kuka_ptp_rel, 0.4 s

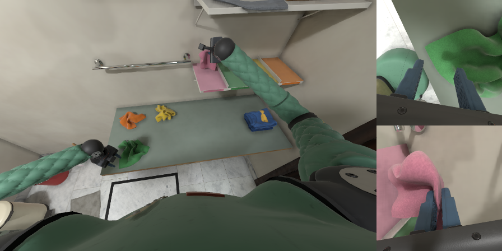R joints 45 43 -38 117 17 -74 138, 873 -250 1259, 91 0 -42, 42 0 91, 9. L joints 16 74 -55 127 52 -67 -68, 460 387 848, 5 -6 -100, 85 -53 7, 46. Torso joints 854. Base. Head -9 54. Camera 133 -9 1602, 57 -9 -82, -15 -99 0

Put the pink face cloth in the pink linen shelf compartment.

R: PTP_REL {A1 -1.55, A2 0.65, A3 0.37, A4 1.55, A5 1.45, A6 -1.78, A7 0.03}
R: GRIP(4.7)
L: PTP_REL {A1 -0.05, A2 0.08, A3 0.00, A4 0.15, A5 -0.10, A6 0.03, A7 0.12}
